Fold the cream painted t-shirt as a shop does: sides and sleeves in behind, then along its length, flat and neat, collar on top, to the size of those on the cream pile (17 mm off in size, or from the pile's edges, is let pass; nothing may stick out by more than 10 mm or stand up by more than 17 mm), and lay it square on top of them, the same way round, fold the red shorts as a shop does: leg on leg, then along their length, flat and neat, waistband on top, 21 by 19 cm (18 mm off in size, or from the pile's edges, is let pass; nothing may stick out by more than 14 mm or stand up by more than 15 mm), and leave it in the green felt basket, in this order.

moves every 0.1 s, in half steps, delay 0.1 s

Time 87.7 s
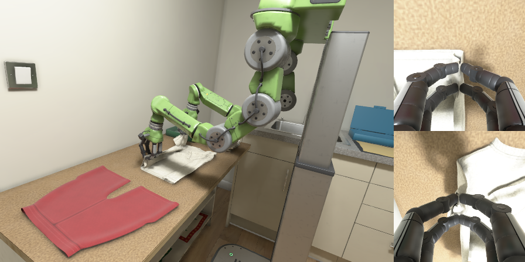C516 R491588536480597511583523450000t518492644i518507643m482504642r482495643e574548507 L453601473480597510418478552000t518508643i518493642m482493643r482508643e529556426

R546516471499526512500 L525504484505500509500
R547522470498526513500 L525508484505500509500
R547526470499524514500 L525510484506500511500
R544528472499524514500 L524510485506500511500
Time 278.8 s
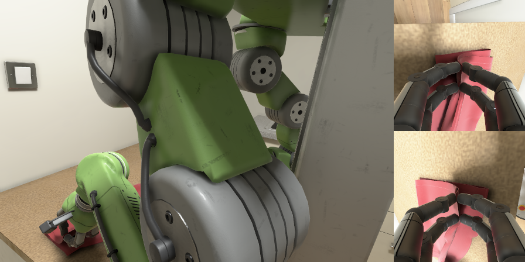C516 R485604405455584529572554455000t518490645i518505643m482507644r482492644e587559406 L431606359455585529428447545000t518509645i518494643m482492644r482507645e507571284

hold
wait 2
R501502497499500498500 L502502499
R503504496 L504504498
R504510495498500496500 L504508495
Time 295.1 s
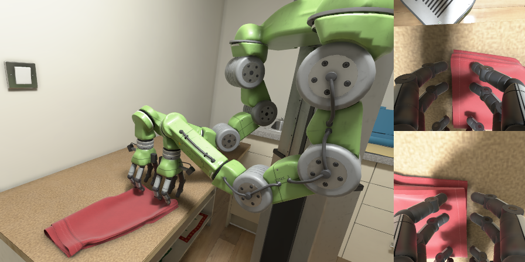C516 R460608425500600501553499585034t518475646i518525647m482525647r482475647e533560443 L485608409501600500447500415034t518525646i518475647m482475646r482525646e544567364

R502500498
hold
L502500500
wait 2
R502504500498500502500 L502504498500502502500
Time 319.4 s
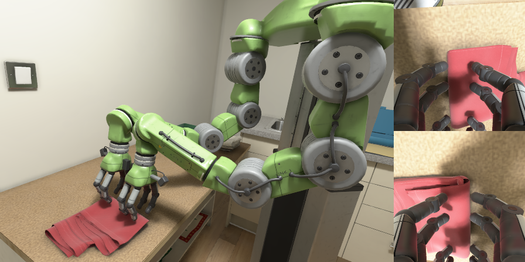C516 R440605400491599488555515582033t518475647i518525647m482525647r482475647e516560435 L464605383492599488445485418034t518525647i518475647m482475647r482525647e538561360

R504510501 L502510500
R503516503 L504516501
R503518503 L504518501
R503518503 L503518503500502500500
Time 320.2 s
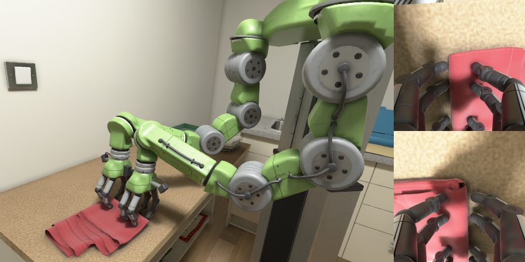C516 R441612401491599488555515582033t518475647i518525647m482525647r482475647e517562435 L465612384492599487444485419034t518525647i518475647m482475647r482525647e539563360

R500508498 L500508498
R500508498t500499500 L500508498
R500508498500502500500 L500508498
R500508498r500499500 Lt501500499
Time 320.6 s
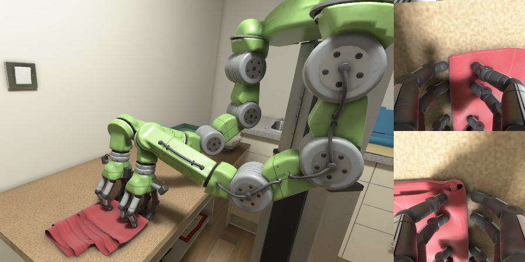C516 R441613400491599488555515582034t518475646i518525647m482525647r482476646e517562435 L465612384491599487444485419034t518525647i518475647m482475647r482525646e539564360

R500510498500500500500
hold
hold
R500508498t500504499i500494499m500494499r500505499 Lt500497500i500505499m500505499r500495499
R501508496t500513496i500481494m500481494r500518494 L499508496t499488497i500518494m500518494r500482494
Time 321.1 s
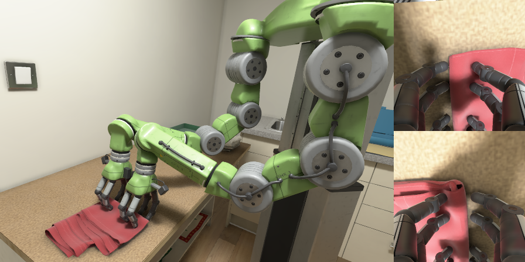C516 R441613400491599488556515582033t518476646i518525646m482525646r482476646e517562435 L465613384491599488444485419033t519524646i518476646m482476646r482524646e539564360

R499508496t500521492i500469487m500469487r500530488 L499508494t499480492i500530487m500530487r500470487
R499506496t500522491i500470486m500470486r500532486 L501506496t500478491i500531485m500531485r500467485
R500506498t500518493i500479490m500478490 L501506496t500483493i500521490m500523490r500476489
R500506498t500513496i500486495m500484494r500520492 L501506496t500489497i500514495m500516494r500480493
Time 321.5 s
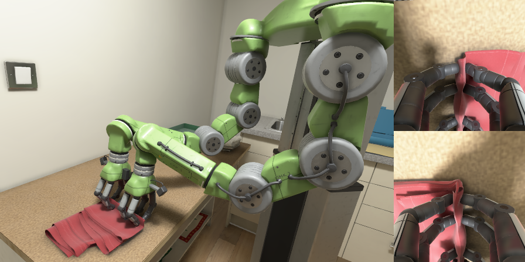C516 R440613399491599487556516582004t518487643i518507641m482510641r482488642e516562435 L464613383491599488444485418004t518512642i518492641m482492641r482512642e539564360

R500508498t500515494i500482492m500480491r500523490 L501506494t500486495i500519492m500520491r500476490
R498510498t500514494i500483492m500481492r500522490 L499508494t500487495i500518492m500519492r500478491
R499510496t500516493i500480490m500478490r500524489 L500510492t500485493i500521490m500522490r500476488
R497510495t500515493r500523489 L500510492t500486494i500519491m500520491r500478490
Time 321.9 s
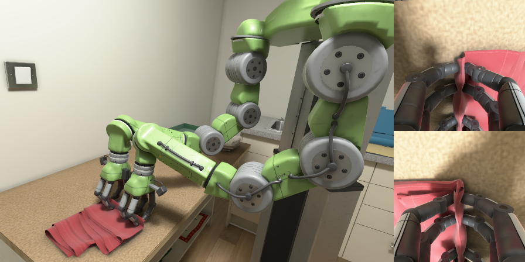C516 R440613399491599487556516582004t518488644i518508642m482510642r482489643e516562435 L463613383491599488444485419003t518512644i518492642m482491642r482511643e538564360

R497510495t500517492i500478489m500476489r500525487 L500510492t500484492i500522488m500524488r500475487
R497510495m500475488r500526487 L498510491t500483492i500523488r500474487
R497508495t500517492 L498510489m500525487r500473486
R497508493i500477488
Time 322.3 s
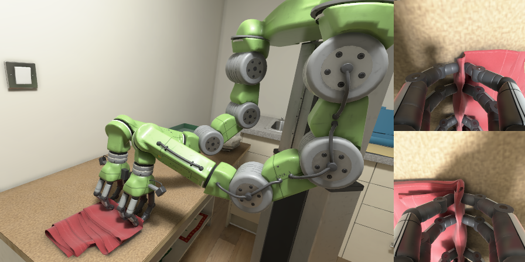C516 R439613398491599487556516582004t518489644i518508642m482510643r482489644e515562434 L463612382491599488444485419003t518511644i518492643m482491642r482511643e538564359

R497508493t500518492r500526486 L498510489t500483491i500524487
R495508493t500518491m500474487r500527486
Ri500476488 L498510489
R497508493 L498510489
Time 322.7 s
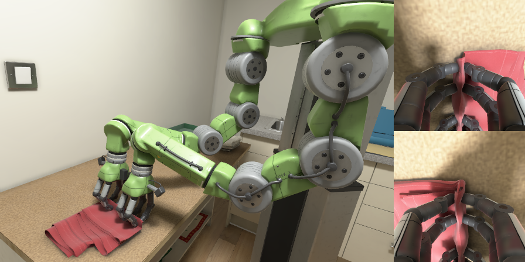C516 R439613397491599487556516582003t518489644i518509643m482511643r482490644e514562434 L463612381491599488444485419003t518511644i518492643m482491643r482510643e538564359

R497508493i500475487r500527485 L499510487
R495508493 L498510489
L498510489
hold
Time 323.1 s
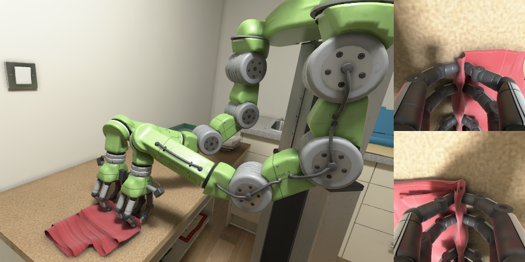C516 R438613397491599487556516582003t518489644i518509643m482511643r482490644e514561433 L462612381491599488444485419003t518511644i518492643m482491643r482510643e538564359

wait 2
R499504496 L502508492498498498500
R499500496 L502506492
R497492495502500498500t500518491m500473486 L500498492499498496500
R498484498 L500488492501500496500t500482491
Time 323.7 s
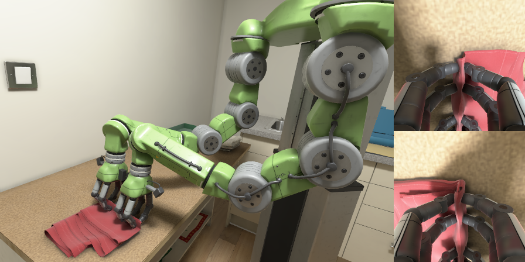C516 R438612396491599487556515582003t518489644i518508643m482511643r482490644e513561433 L462612380491599488444485418003t518511644i518492643m482491643r482510644e537563359

R497474495502500498500 L501480494503500497500m500526487
R499466496504500499500 L501472494505500495500
R499460496505500497500 L501466494505498495500r500473485
R497462493507500495500 L498462491507498495500i500525487r500472485
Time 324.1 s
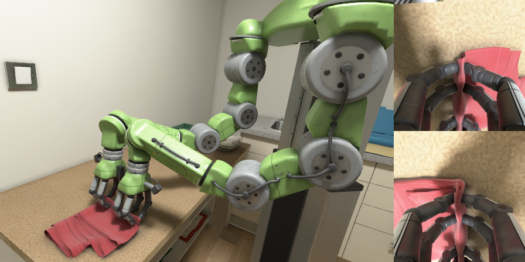C516 R437608395493599489556513582003t518489645i518508643m482510643r482490644e512559432 L461608379494599490444488418003t518511644i518492643m482492643r482511644e536562359

R494460489507500495500 L496460489509500494500m500526486
R491458486507500495500 L493460486510500492500
R491462486508500493500t500519491 L491464484508500493500t500481491i500525486m500526485r500472484
R491466486507500495500 L493470484508500493500
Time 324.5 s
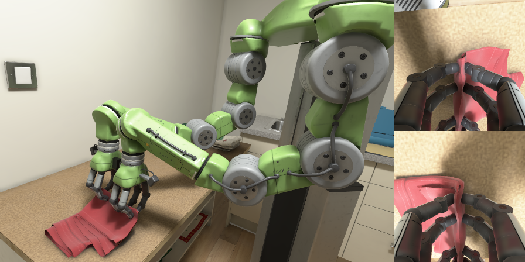C516 R436599393496600495556506582003t518489645i518508643m482510644r482490644e506553428 L460600377499600497444497417003t518511644i518492643m482492644r482511644e532556358

R494476489507500497500t500519490 L496478489
R497482493504500499500i500474486m500473485r500528484 L498484491505500497500m500527485r500471484
Rt500519490 Lt500481490i500526485
hold
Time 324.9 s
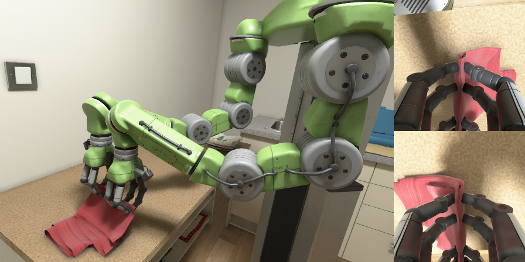C516 R435595391499600499557502582003t518489645i518508643m482510644r482490644e503549426 L459595375501600501444502417003t518511645i518492644m482491644r482511644e530554357

hold
hold
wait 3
R502496500 L504496501
R502488500e496488499 L502488500e498488500
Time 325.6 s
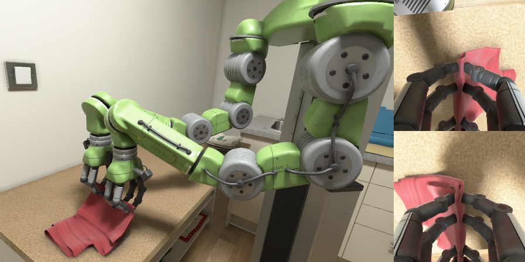C516 R435595391499600499557502582003t518489645i518508644m482510644r482490644e503549426 L459595375502600501444502417003t518511645i518492644m482491644r482510645e530554357

R502474500e496474499 L502476500e498474500
R502460500e496460499 L502460498e498462500
R502450500e496452499 L504450499e498454500
R502440500e494446499 L504440501e496446501
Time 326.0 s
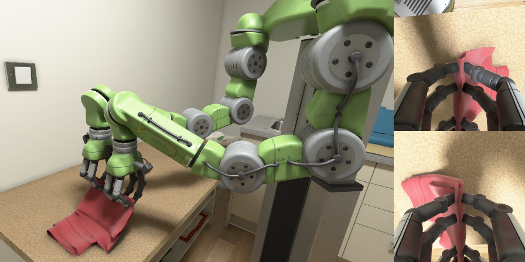C516 R435589391499600499556502582003t518489645i518508644m482510644r482490644e503545426 L459589375502600501444502417003t518511645i518492644m482491644r482511645e530549357

R502442502e494446499 L502442500e496446501
R502446502e496450499 L502448500e498450502
R502452500e496454499 L502454498e498454500
R502454500e496454499 L502456498e498456500
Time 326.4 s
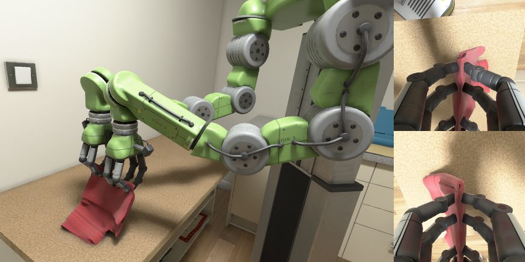C516 R435578391499600499556502583003t518489645i518508644m482510644r482490644e503534426 L459578375501600501444502417003t518511645i518492644m482491644r482511645e530539357

R502454500e496454499 L504456499e498454500
R502454500e496454499 L504454501e498454500
R502454500e496454499 L504456501e498456500
R502454500e496454499 L502456500e498456502
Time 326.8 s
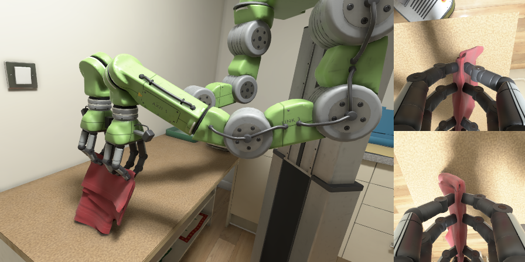C516 R435569391499600499556502582003t518489645i518508644m482510644r482490644e503525426 L459569375501600501444502417003t518511645i518492644m482491644r482511645e530529357

R502456500e496456499 L502456498e498456500
R502464500e496460499 L502464498e498460500
R502478500e498472500 L504478499e500474500
hold
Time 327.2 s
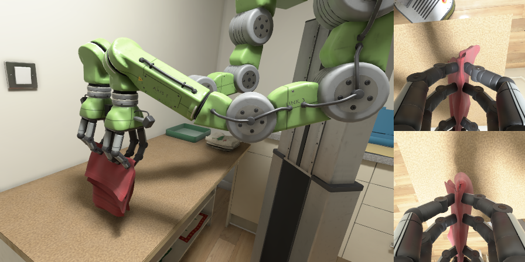C516 R435561391499600499557502582003t518489645i518508644m482510644r482490644e503515426 L459561375502600501444502417003t518511645i518492644m482491644r482511645e530519357

hold
L502498500
hold
hold
